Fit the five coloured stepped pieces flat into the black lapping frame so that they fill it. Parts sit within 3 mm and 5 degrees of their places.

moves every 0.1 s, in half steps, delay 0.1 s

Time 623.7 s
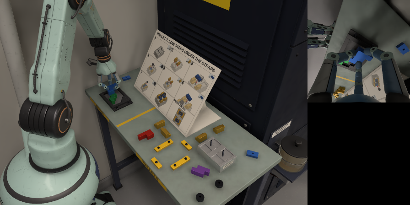C540 R440689506503600499581498559025t500485645i520511646m480512646e433560451

R502508499
R500506497
R500506497i487497495
R502506499
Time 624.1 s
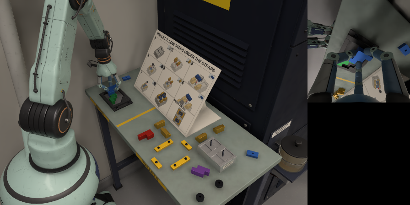C540 R440690505503600499581498559025t500485645i520511646m480512646e433561452

R502506499m513497495
R500508500t500503499
R500510500
R500510500
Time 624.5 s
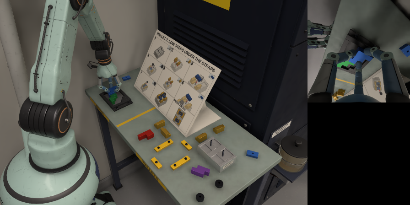C540 R440692505503600499581498559025t500485646i520512646m479512646e434561453

R503506500
R504502502
hold
R501502502
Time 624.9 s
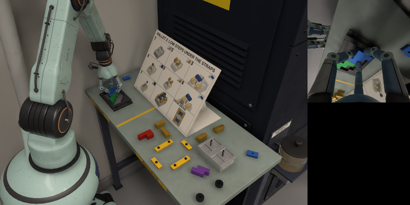C540 R441693505503600499581498559025t500485646i520512646m479512646e434562454

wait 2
Rt500502499i490497496m510498497
Rt500501500i497499499m503499499
Rt500499500i501501500m499501500
Rt500497500i503502500m497502500
Rt500495500i504503500m496503500
Rt500484500i511507500m489507500
